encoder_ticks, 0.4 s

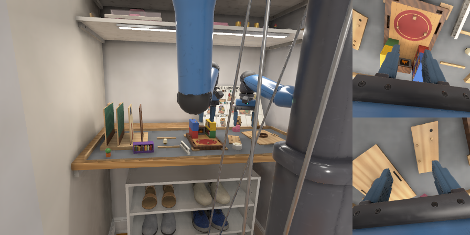R joints -9 5 101 0 -107 30, 459 -158 99, 0 -1 -100, 36 93 -1, 75. L joints -26 4 108 -2 -108 28, 431 50 132, 8 0 -100, -4 100 -1, 43. Torso joints 841. Base. Camera -384 322 328, 96 -15 -22, -15 -99 2
1946,2107,3202,2043,833,2391,75,1749,2097,3281,2025,815,2363,43,841,0,0,2048

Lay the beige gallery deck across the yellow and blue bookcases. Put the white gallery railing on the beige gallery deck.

1903,2119,3111,2048,913,2430,73,1824,1982,3341,2034,849,2331,43,841,0,0,2048
